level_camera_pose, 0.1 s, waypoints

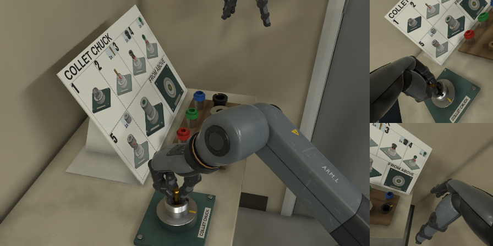R 162 338 946, 0 100 0, -83 0 56, 96, tips 17 -13 122, 29 106 124, 6 107 125, -18 107 121. L -18 498 474, -3 100 2, 83 3 -56, 4, tips 17 -35 123, 24 -58 125, 6 -55 125, -14 -42 57. Camera 588, 0 59 81, 100 1 0
R540585486500600500417500556096t500500500i500500500m500500500r500500500 L496625368497600502583503444004t500500500i500500500m500500500r500500500

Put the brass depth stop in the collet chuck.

R541585486 L496624369497600502583503444000t500501500i500501500m500501500r500501500
